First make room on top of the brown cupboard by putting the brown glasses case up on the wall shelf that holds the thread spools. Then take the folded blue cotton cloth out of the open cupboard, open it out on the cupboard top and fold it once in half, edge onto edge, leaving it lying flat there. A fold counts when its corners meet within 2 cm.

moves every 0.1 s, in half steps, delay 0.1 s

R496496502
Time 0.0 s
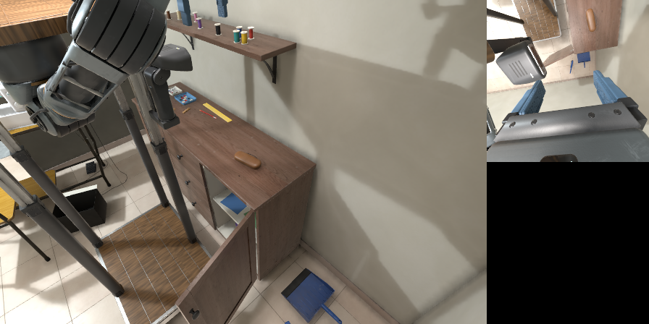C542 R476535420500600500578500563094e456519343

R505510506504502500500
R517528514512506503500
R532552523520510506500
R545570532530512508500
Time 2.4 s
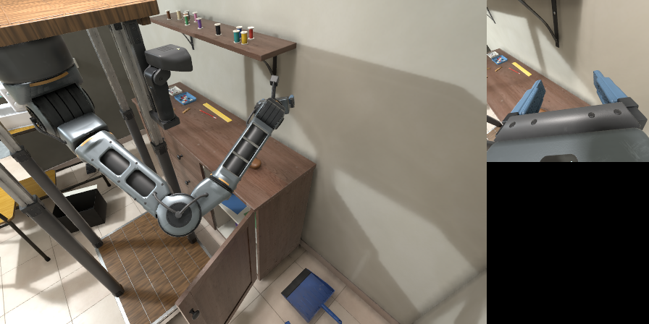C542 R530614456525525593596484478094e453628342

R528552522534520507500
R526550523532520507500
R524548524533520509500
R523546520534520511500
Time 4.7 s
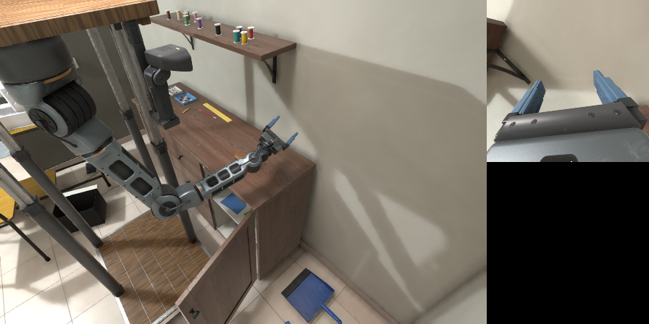C542 R541649470567478571570552451094e423664384

hold
R496496502
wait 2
R498496501501500502500
R501496502503500503500
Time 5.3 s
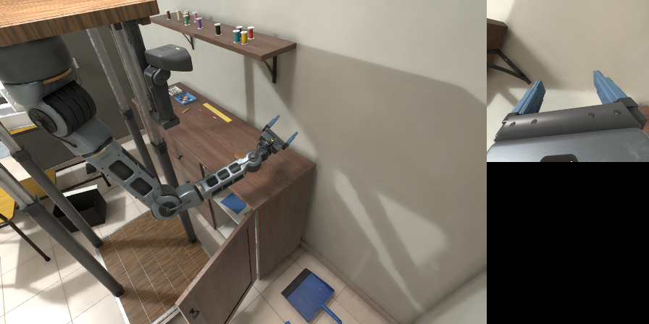C542 R541648470567478571570552451094e423664384

R505494502505502506500
R510496502510504513500
R515494500515506519500e501498513
R519496502520508524500
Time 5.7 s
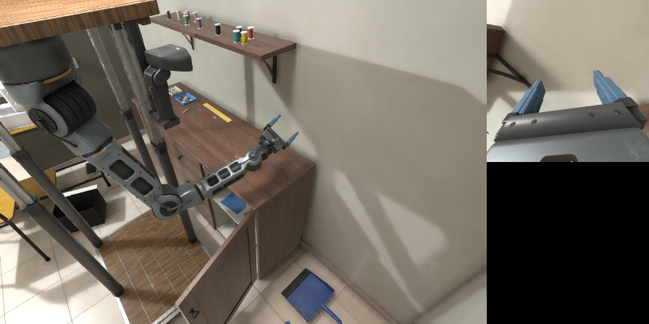C542 R543648470570478568565560453094e424663385

R521496503524512529500
R525496502530514532500
R527498501536516536500
R526502504540516539500
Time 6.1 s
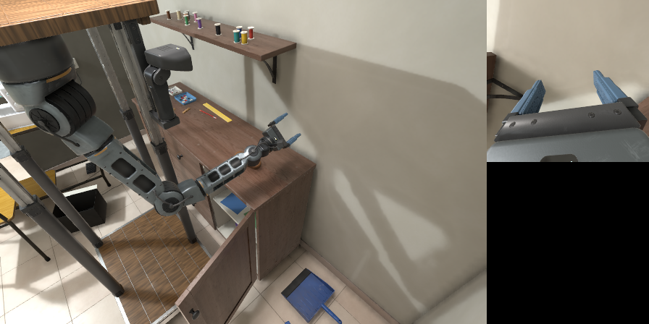C542 R549648471579482559546580462094e426663390

R523508503546518543500e505496531
R521510502551522545500e505494531
R518514501554526546500e503494536
R510520502558528546500e501494541
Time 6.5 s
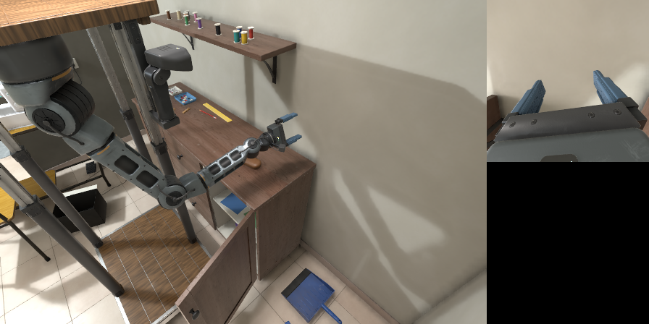C542 R554651471590491542515598489094e427662397

R503526501562530544500
R495530502564534543500
R486536504566536543500
R474540505567540542500
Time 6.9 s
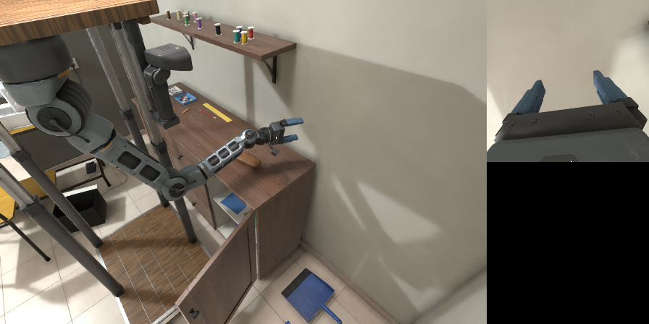C542 R555657471598508521485593534094e426660405

R463544506567542540500e489496549
R453548508565546536500e486496551
R442552509562548535500e483494550
R433550508559550532500e483492545
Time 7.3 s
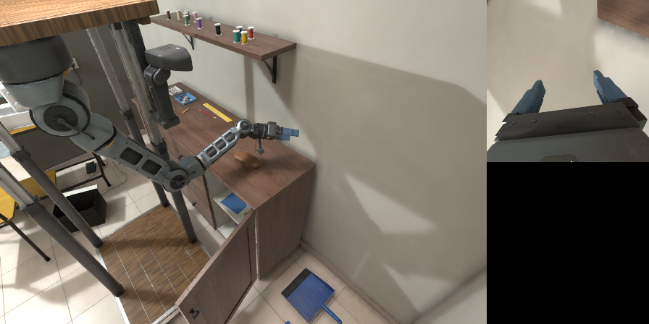C542 R548668473595530500481560577094e423660415

R425550510553552529500e481492544
R421548510547554527500e480494542
R416546510544552524500e479494540
R412542509539552522500e479494536
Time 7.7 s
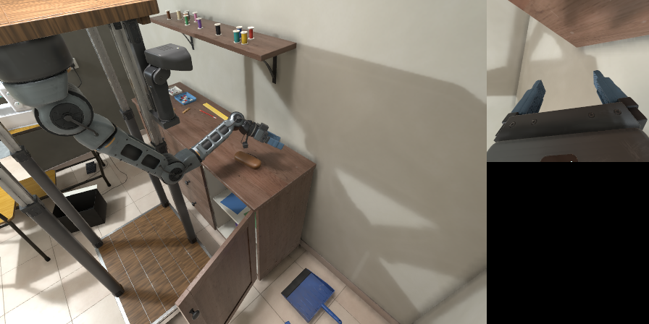C542 R532679475583553482506525597094e419659423

R412538509532550518500e477494532
R414532509527548516500e478496530
R417526507522544514500e479496527
R424522506517540512500e482496524
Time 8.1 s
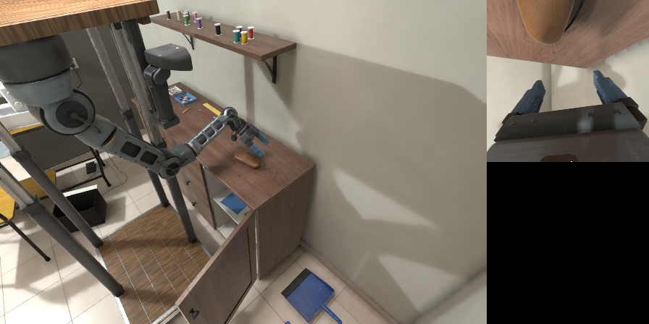C542 R515687476567568469538505593094e414658429

R432516505513534509500e483496521
R443512504510528507500
R452508505507524506500
R463506501504518505500
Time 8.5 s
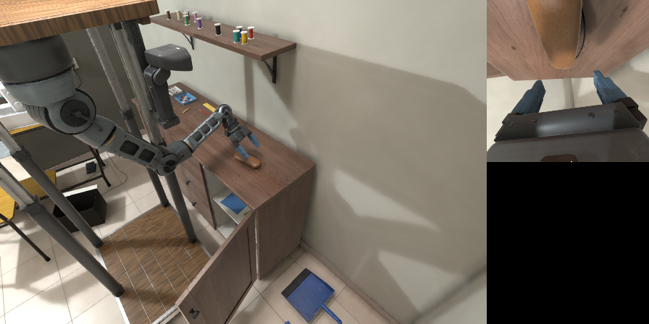C542 R501691478554575462558500582094e411657433

R475502503502510504500
R487500500501506502500
hold
hold
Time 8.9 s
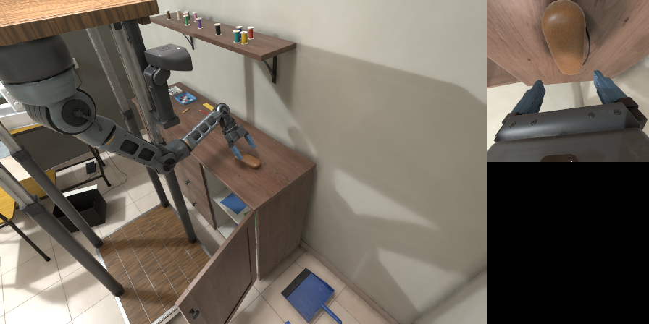C542 R497692478549577459564500577094e410657433

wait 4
R497498499
hold
hold
R498496501
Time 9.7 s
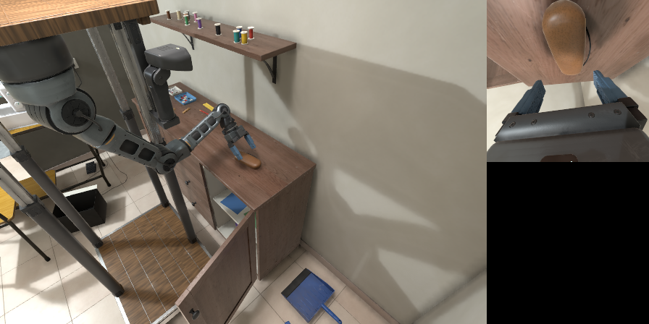C542 R497693478549577459564500577094e410657433

R498498501
R500506504
R503518507
R505530511
R505538511
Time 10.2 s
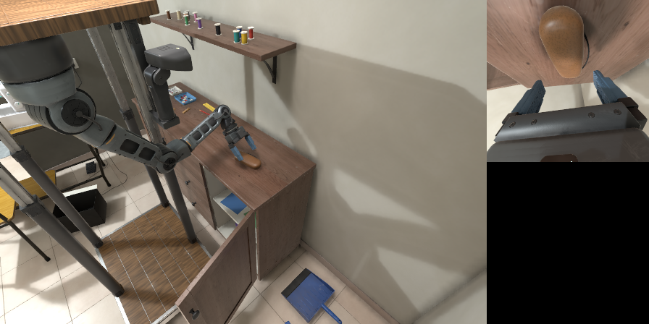C542 R498697479549577459564500577094e411656434

R504542509
R502542505
R499534503
R496522502
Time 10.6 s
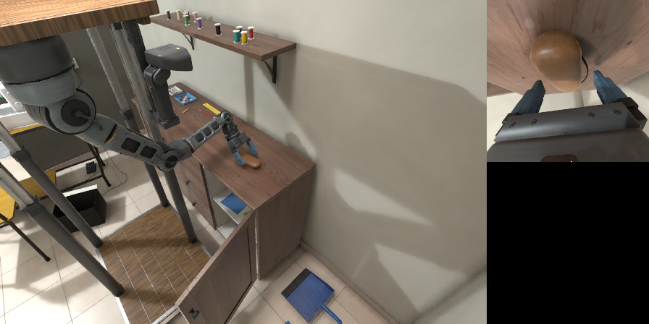C542 R499706480549576459564500577094e413655435

R496510502
hold
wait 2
R497496499500500500460
R497496499500500500460
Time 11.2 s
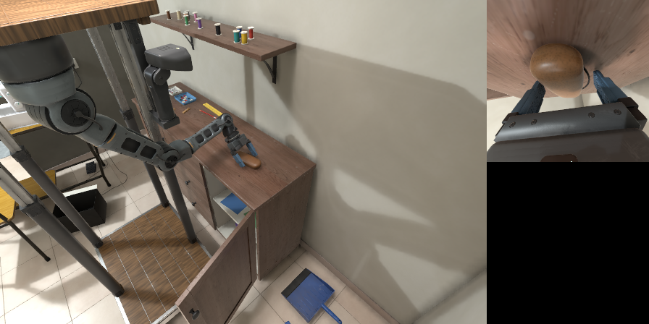C542 R499707481549577459564500577094e413655435

R498496501500500500460
R498496501
hold
R497496499500500500460
R497496499500500500460
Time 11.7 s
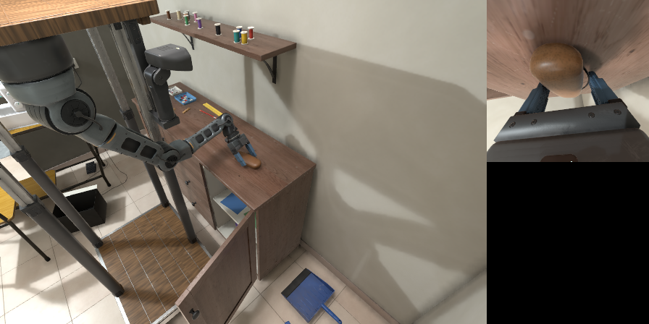C542 R499707481549577459564500577072e413655435

R497496499500500500490
R498496501499500498490
R498496501499500498490
R498496501502500499490
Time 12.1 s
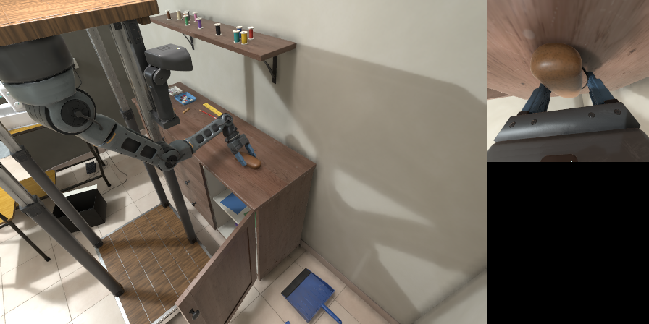C542 R499707481550576459564500577070e413655435

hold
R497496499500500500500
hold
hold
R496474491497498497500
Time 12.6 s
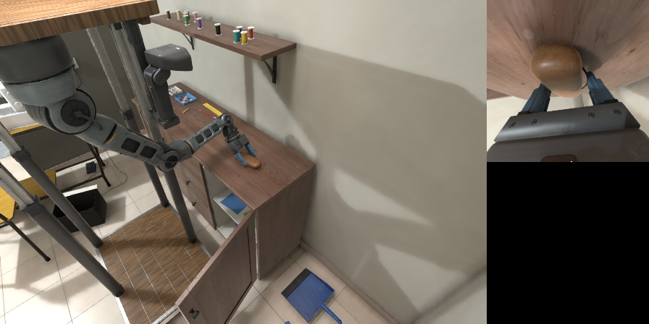C542 R499707480549577459564500577069e413655435

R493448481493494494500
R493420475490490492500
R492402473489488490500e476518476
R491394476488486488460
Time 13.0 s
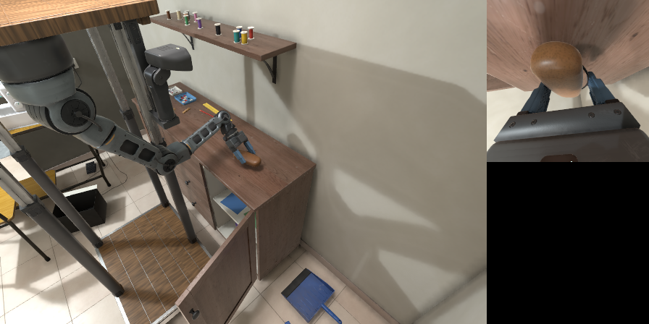C542 R498696477555572458560501580072e409659430

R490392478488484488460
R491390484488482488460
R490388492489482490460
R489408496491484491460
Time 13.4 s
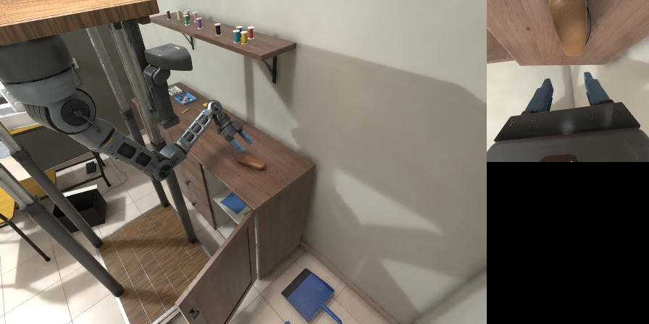C542 R497674473566565461549503587054e406661427

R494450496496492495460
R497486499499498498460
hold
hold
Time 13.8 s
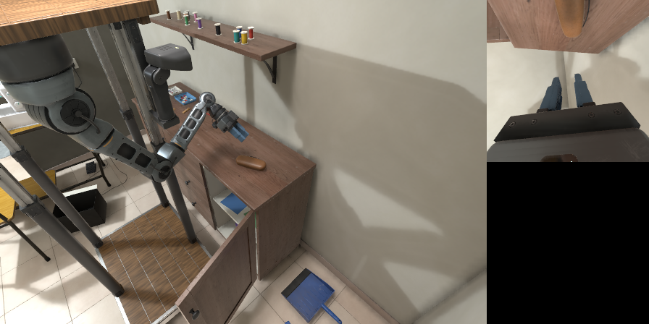C542 R496665472569562463544504590018e406662426

hold
R501508502502500504540
R506520504504498505540
R511532506506498508540
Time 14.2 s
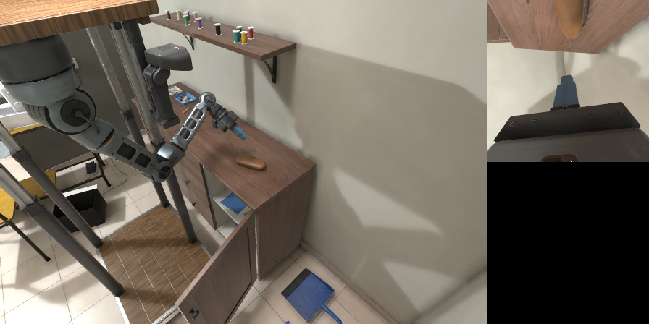C542 R496667473568563463544504590000e406662426

R514542507507498510540
R515546509508498512540
R514548507509498509540
R512546508509500509540
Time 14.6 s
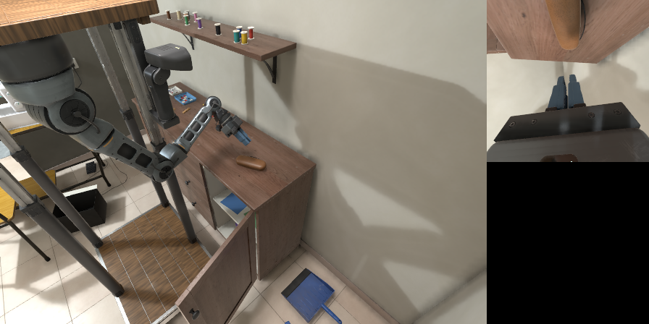C542 R500676474564570468543503590018e408661426

R510546507506498508540
R510546507506498508540
R509548505505498506540
R506544504504500505540
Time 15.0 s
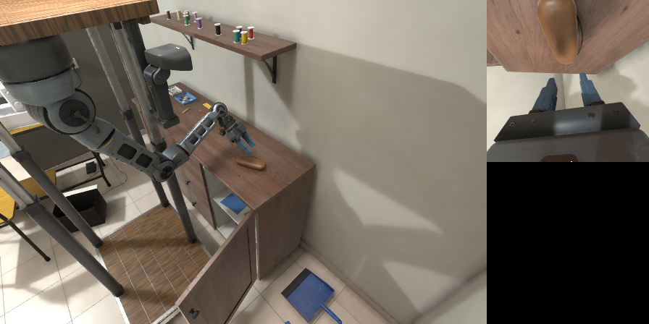C542 R503687475560575471542501591054e409661426

R501538502503500503536
R501528502
R498520501
R498510501
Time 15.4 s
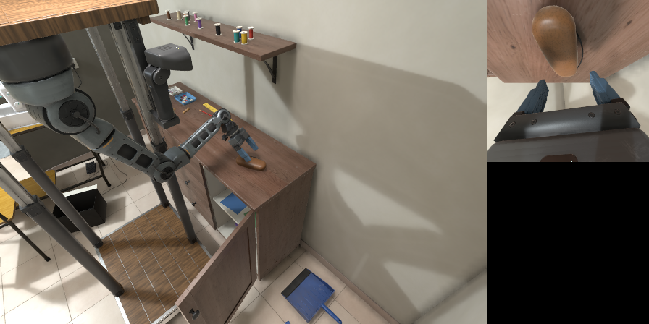C542 R504695476559576473542500591090e410661425

hold
hold
hold
R497504499
R497514499
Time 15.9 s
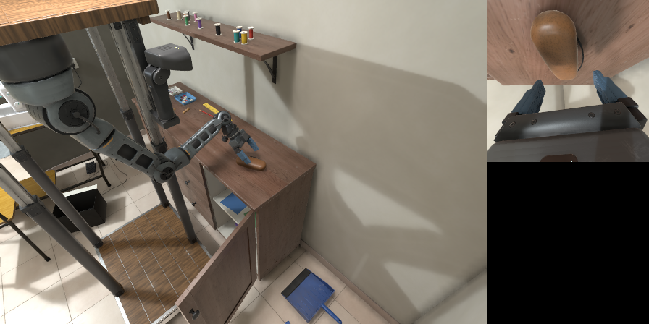C542 R504696476559576473542500591094e409661425

R498526501
R498534501500498500500
R500536500
R499536498
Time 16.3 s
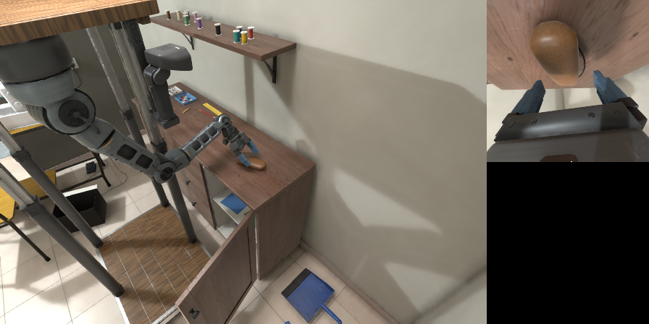C542 R504702476559576473542500591094e409661424

R497526499
R497516499
R498506501
hold
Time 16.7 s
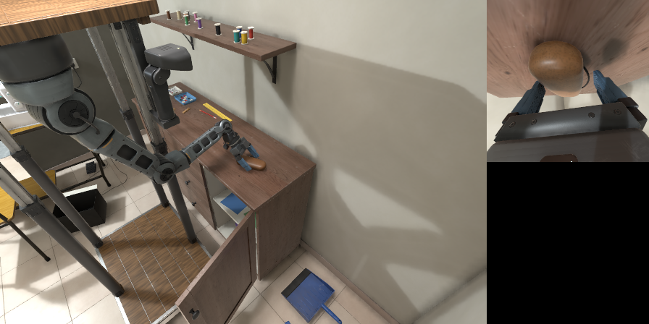C542 R504708476559576473541500591094e409662424

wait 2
R497496499500500500460
R497496499500500500460
R498496501500500500460
hold
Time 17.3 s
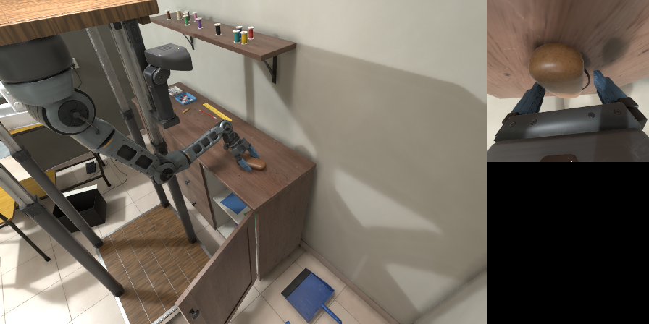C542 R504708476558577473541500591094e409661424

hold
R497496499500500500460
R497496499500500500460
R497498499500500500490
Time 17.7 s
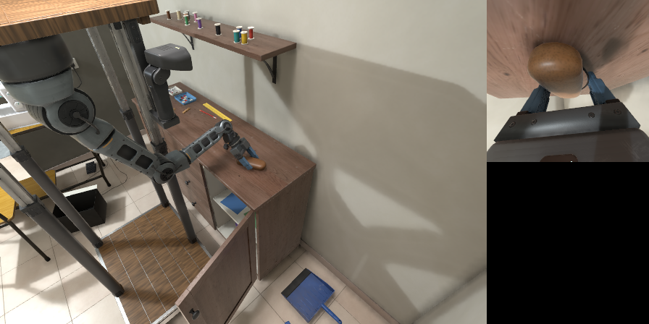C542 R504708476558577473541500591070e410661424

R497498499500500500490
R497498499500500500490
R497498499500500500490
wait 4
R495482498498498496500
R493464494497496493500
R489438494496492486500
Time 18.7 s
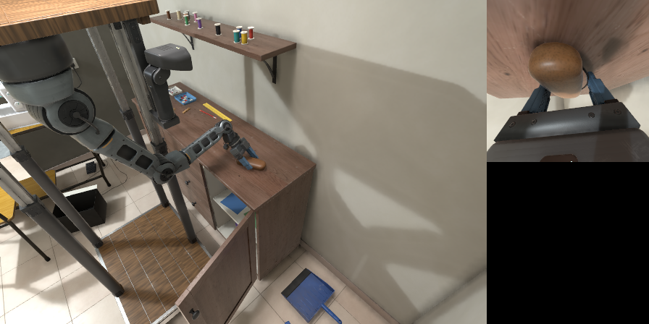C542 R504706475560576474540500591070e408662423

R487424495494490483500
R489444496
hold
R499494498499500498500
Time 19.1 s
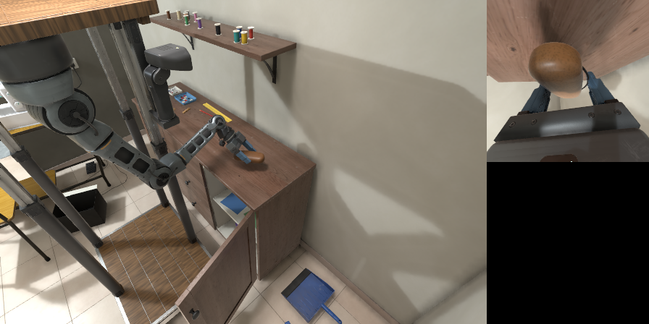C542 R502695474567570475536499593070e406664420

hold
hold
R492456502498494492500e486504498
R485414500496488486500
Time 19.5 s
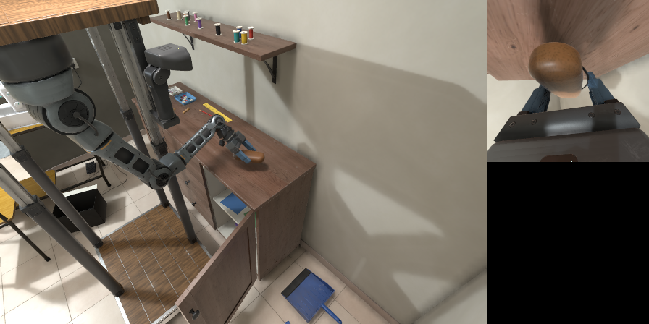C542 R502694474568569475535499594070e404665419

R481392502495486485500
R483394501493486485500
R484396503493486485500
R483394506495486485500
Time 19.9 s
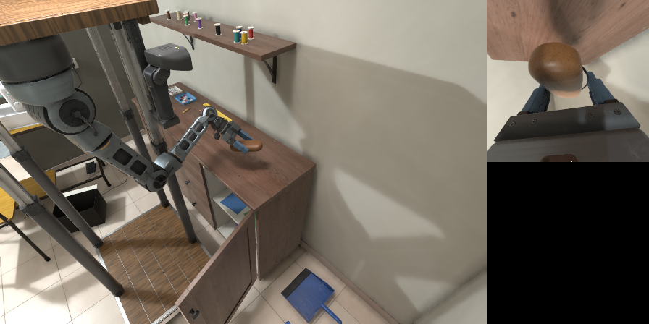C542 R499673474577561481525500597070e402666417

R482394508496484486500
R482394508497484488500
R482396508497486488500
R483396510497486488500
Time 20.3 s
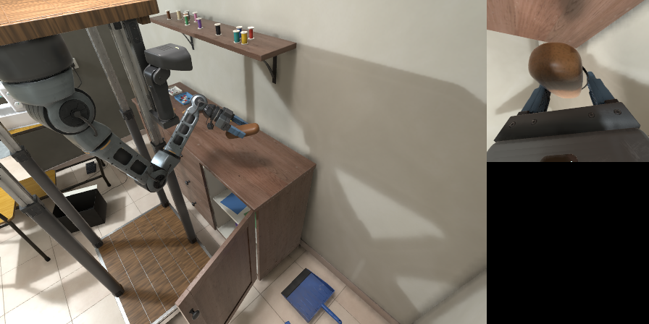C542 R495652476584553488514500599070e402665418

R483396510496484491500e505490526
R483396510498484490500
R480394514498484490500
R482396513498486490500
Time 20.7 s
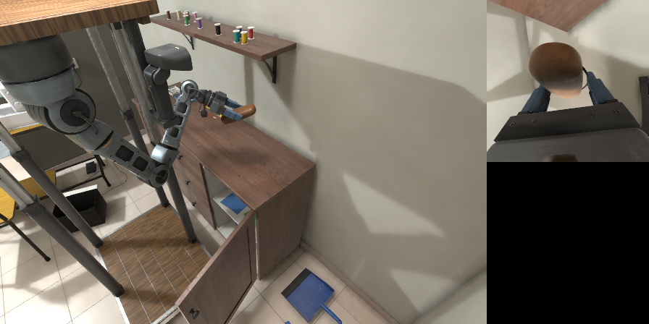C542 R492631478588547497502502600070e405663424

R482396513498486492500
R482396513500484491500
R480396514500484491500
R482396515498486492500
